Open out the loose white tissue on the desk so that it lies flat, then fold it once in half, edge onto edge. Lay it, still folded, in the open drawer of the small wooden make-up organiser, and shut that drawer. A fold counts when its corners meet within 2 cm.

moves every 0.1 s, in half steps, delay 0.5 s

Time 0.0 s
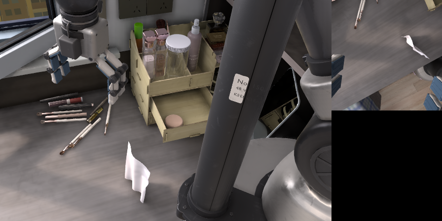C545 R470619384500600500591500459120e517499347

hold
R500504500
R500516500e500516500
R500532500e500532500
R500546500e500546500
R500554500e496550502
R500556500e496550502
R500550500e499548502
R500546500e500546500
R500544500e500544500
R500542500e500542500
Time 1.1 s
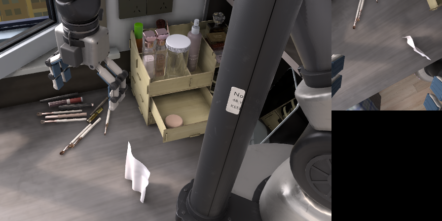C545 R470624384500600500591500459120e517504347

R500544500e500544500
R500542500e501544498
R500544500e501546498
R500536500e504542498
R500526500e505532496
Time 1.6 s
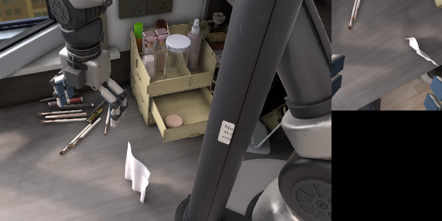C545 R470637384500600500591500459120e516516347

hold
hold
hold
R500502500
hold
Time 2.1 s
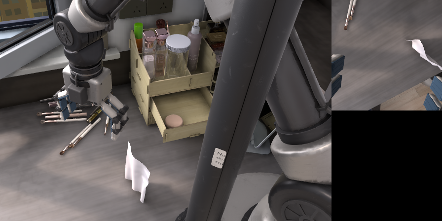C545 R470647384500600500591500459120e517527347

hold
hold
hold
Re502504497
hold
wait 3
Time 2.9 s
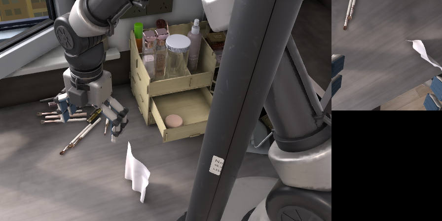C545 R470649384500600500591500459120e517529347

R508518498500486500488
R517536496500472500477
R527542496500464500500
R528536497500462500470
R533524497500460500500
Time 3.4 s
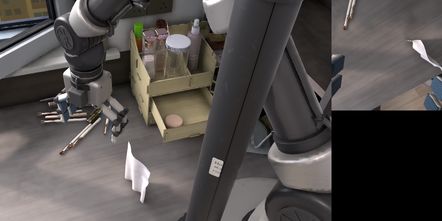C545 R470648384500600500591500459120e517529346

R537516495500458500476
R541510495500458500500
R541508495500460500485
R540508497500460500500
R540510497500460500484
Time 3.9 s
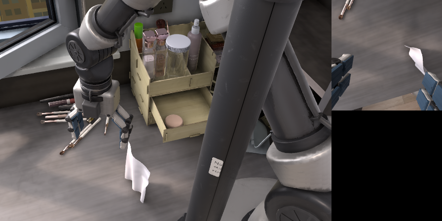C545 R475656384500600500599500483098e517531348

R541510495501460498500
R541508495501460498486
R541508495500458500500
R538508496500462500500
R525506497500476500500
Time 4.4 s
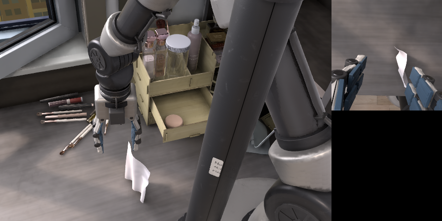C545 R484659383500600500598501519067e520529349

R510502499
hold
hold
R501518498499500497491
R502538494500500500482
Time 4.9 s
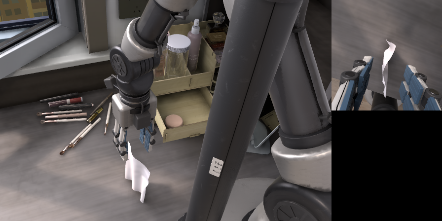C545 R494661382500600500587500550050e524527350

R501552491500500500500
R503548492
R503532495
hold
hold
R500498500500500500468
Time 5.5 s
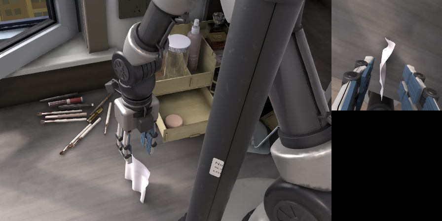C545 R495664381500600500586500552043e523529352

hold
hold
hold
hold
hold
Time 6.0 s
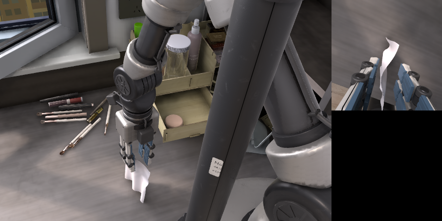C545 R495671380500600500586500552032e520533355

hold
hold
hold
hold
hold
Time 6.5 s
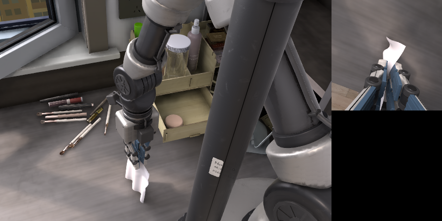C545 R495671380500600500586500552003e520533355

hold
hold
hold
hold
hold
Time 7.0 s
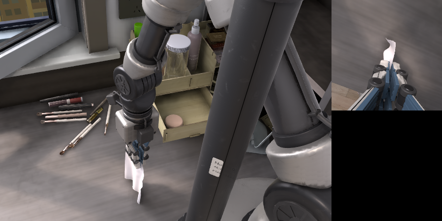C545 R495671380500600500586500552002e520533354

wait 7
R506490494501506498500
R512480489502514494500
R521478482504524490500
R527486479504532486500
R533492478505536484500
R533494478505536484500
R527498487505536484500
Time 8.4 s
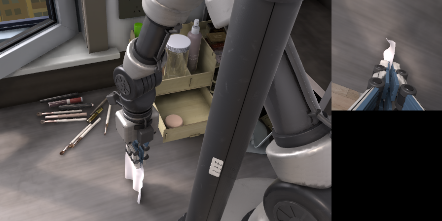C545 R495670380500600500586500551002e520532354

R522502495504536483500
R515506507502536482500
R511508512501536484500
R508510517501536484500
R505512518499534483500
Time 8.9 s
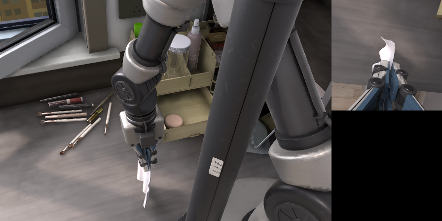C545 R502667375511599503596489527002e521529349

R496516517498528480500
R486524517499522476500
R466536516496512469500
R447546516495506463500
R436554514493502462500
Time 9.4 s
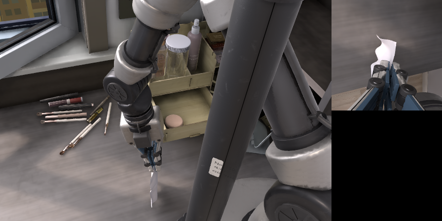C545 R506668376525597499597475497002e517533352

R438560512494500465500
R441570510494498468500
R441578510495498471500
R449578510496500476500
R457574508496500481500
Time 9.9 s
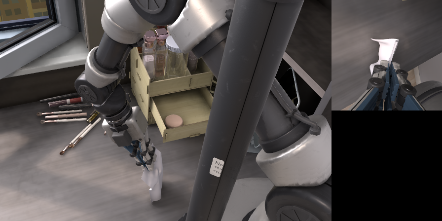C545 R500675381546588490587453483002e505549359

R472564506497500486500
R479552503498498492500
R489530502
hold
hold
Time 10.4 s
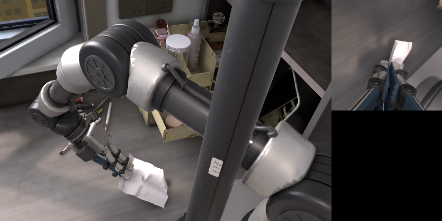C545 R486691383568572486570430486002e488585361

hold
hold
R500498500500500500511
R499494502500500500514
R489490502
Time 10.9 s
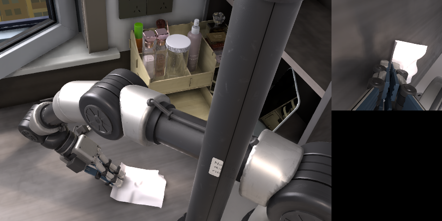C545 R481702384573567486566426487002e487605359

R479484503500502500500
R473476504501506503500
R476468504504514509500
R489462502505524515500
R503460499506530520500
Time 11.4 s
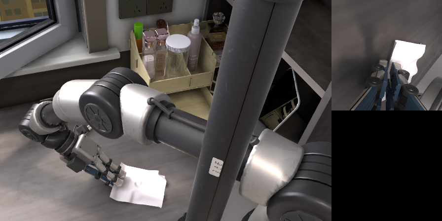C545 R481701384573567486566426487009e487605360

R511462498509534520500
R515466495511534519500
R515472495514536516500
R517478496516534512500
R518482497518536509500
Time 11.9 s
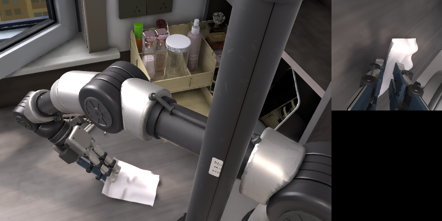C545 R476695385568571481568430480016e487600361

R519484496518536509500
R519482496518536509500
R519482496516536508500
R519484496516536508500
R521484497518536509500
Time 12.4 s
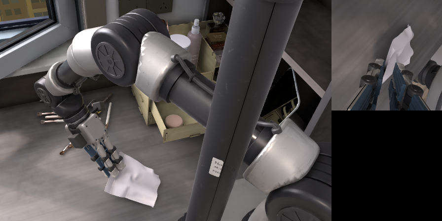C545 R480688384549583472568444453016e494577365

R521484497518534509500
R519482496518536509500
R519484496516536508500
R519484496516536508500
R521484497518534509500
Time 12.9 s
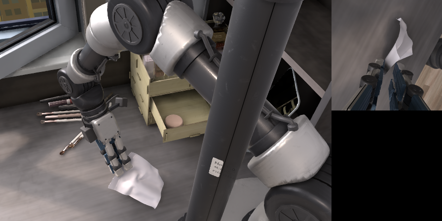C545 R484684383534590472553458427016e501562366

R520484498518536509500
R521484497518536509500
R519484496516534508500
R519484496518536509500
R520482498518536509500
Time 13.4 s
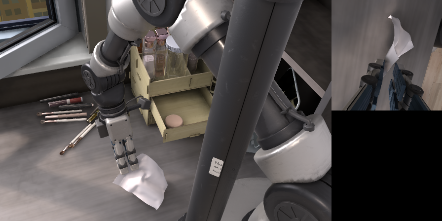C545 R489680382519596478530473408016e509550364

R521484497518536509500
R518484497516532508500
R512490496510522504500
R506496499504510500497
hold
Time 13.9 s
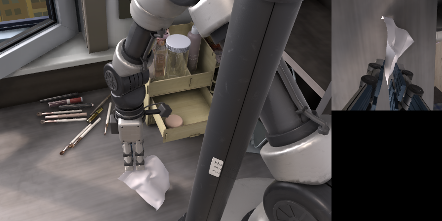C545 R494676381506599490502490401016e516539360

hold
hold
hold
hold
R500500500500500500494
